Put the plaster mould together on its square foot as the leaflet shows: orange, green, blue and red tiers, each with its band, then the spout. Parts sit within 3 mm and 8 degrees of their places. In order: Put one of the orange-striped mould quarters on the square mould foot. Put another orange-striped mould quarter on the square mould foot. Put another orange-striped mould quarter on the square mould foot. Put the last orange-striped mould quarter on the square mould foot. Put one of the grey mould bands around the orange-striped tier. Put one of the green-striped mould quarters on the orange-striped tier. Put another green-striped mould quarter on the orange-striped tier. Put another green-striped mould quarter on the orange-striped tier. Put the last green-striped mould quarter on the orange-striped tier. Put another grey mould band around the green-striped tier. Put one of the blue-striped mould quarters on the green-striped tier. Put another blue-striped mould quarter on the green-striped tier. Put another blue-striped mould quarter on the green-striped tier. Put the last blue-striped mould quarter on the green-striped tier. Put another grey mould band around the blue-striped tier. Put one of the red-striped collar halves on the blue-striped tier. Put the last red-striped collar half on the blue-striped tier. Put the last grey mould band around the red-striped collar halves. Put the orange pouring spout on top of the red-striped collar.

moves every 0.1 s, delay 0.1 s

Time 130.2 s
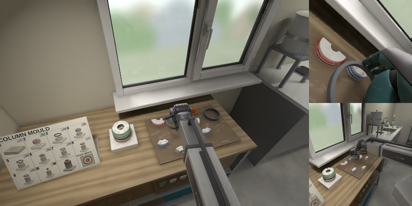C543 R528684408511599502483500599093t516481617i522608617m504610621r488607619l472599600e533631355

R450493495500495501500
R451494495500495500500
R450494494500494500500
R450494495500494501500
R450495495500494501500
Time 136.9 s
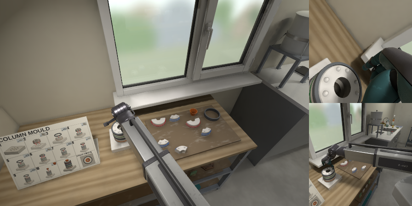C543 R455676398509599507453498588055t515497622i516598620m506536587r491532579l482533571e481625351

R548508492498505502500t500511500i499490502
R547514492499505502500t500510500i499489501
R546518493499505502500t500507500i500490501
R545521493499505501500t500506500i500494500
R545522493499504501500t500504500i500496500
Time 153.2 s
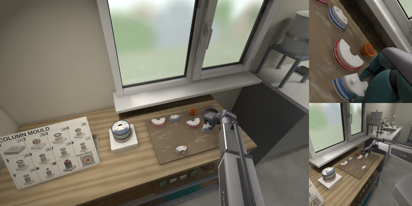C543 R591698410516599506462500593006t515528622i515567623m507532575r492528568l483531560e590644358

R494497500500497500500t502513496
R482493499500490500500m500500497r500500497
R470488498500485500500
R461484497500484500500
R456482497499484500500
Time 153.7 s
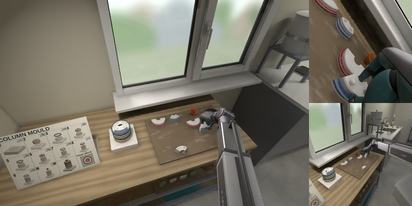C543 R584695409515598508451500587007t515527622i516565623m507532571r492528565l483531557e587642358

R454482498499484500500
R453482498500485500500
R452482497500487500500
R453482497499488500500
R453482498499487501500
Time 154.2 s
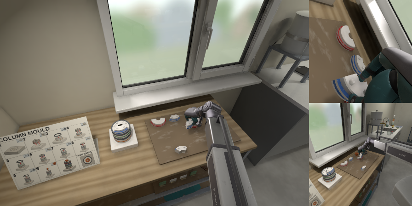C543 R557685408514598512428502569007t515527622i516565623m507532570r492528565l483531557e570633360

R452483498500488501500
R452484498500488500500
R453484497499488500500i501491498r500501498
R453484498499488501500
R453485498500489501500
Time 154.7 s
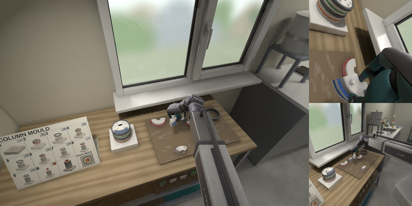C543 R527675406512598514413503549007t515527622i516565623m507532570r492528565l483531557e547623364

R453487498500489500500
R452487497500488500500
R451487498500487501500
R452489498500487501500
R452490498499487500500
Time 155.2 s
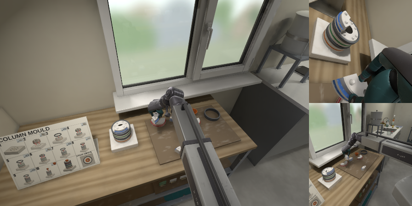C543 R502669405509598517404504529007t515527622i516565623m507532570r492529564l483531557e530618367

R451491497499487500500
R451493497500486501500
R452497498500484501500
R454501498500483500500
R461505498500484500500
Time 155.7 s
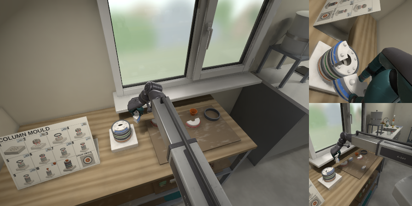C543 R471665403504598518400505499007t515527622i516565623m507532570r492529564l483531557e504615375

R471508499500485500500
R483507500500489501500
R493503500
hold
hold
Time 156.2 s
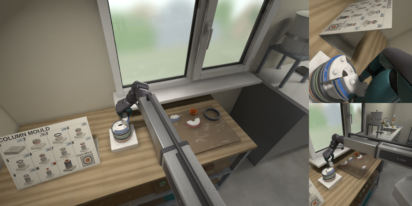C543 R460668403501598519402505480007t515527622i516565623m507532570r492529564l483531557e496617379

hold
hold
R502508500500501499500
R502517500501502498500
R501520499
R500518498
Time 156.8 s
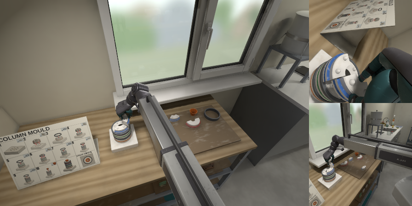C543 R460672403502598519402506482007t515527622i516565623m507532570r492529564l483531557e495621378

R501513499
R501508500
R501506500
R501505500t502511497i500494499
Rt501504499i500498500r500500499
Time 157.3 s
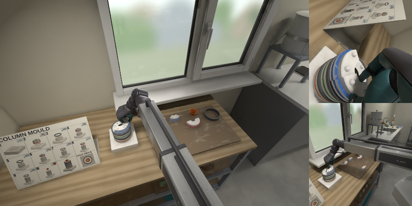C543 R460679402503598520402506482007t515527622i516565623m507532570r492529564l483531557e495627377

Rt500499500i500501500r500500501
Rr499500500
Rt500499500i500501500r500500499
Ri500501500r500500499
Rt500497500i500503500
Rt500494500i500508500m500500503r500500503l500500502
Rt500494500i500508500m500501507l499500505
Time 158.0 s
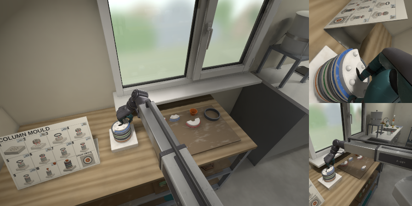C543 R460680402503598520402506482014t515522622i516570623m507532571r492528565l483531557e495627377

Rt500497500m500500509r499502509l499501510
Rm500503510l500501506
Rr499501505
Ri499500500m500502504r500501503l500501502
Rm499501503r500501503l500500503
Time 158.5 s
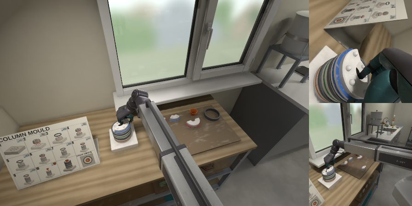C543 R459680402503598520402506482021t515519622i515576623m507535583r492530575l483532565e495627377

Rm499501503r500501503l500501505
Rl500501504
Rm500501502
R502497501l500500502
R502485501
R505473502499503500500
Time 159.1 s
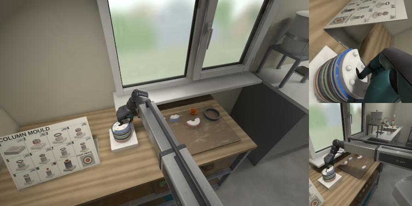C543 R460679402503598520402506482022t515519622i515576623m506536586r492531578l482532570e495625378

R520475507496515500500
R536484513494527501500
R549495516493531502500
R556506518494530502500
R559514519495527502500
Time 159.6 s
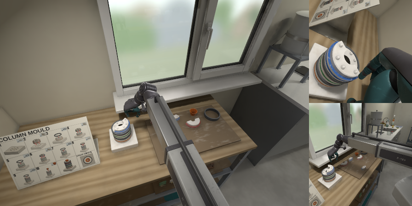C543 R474670407506599510401505515022t515519622i515576623m506536586r492531578l482532570e507619377

R558519518495525503500
R557522519496524503500
R556524520497522503500
R555526521497522503500
R553528522497522503500
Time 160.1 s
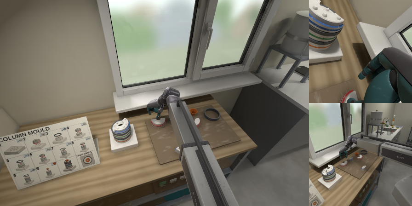C543 R505680417502600498419503559022t515519622i515576623m506536586r492531578l482532570e533628379

R552528524498523504500
R550528526498524505500
R547528531498526505500
R542527534499527505500
R531522531500524504500
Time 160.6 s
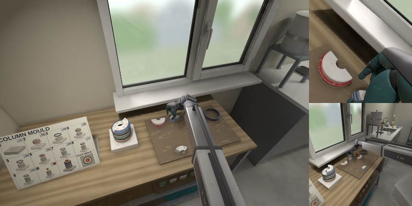C543 R532696431490599493454501589022t515519622i515576623m506536586r492531578l482532570e554643386

R518514525500518503500
R508507514501510502500
hold
R500500500
hold
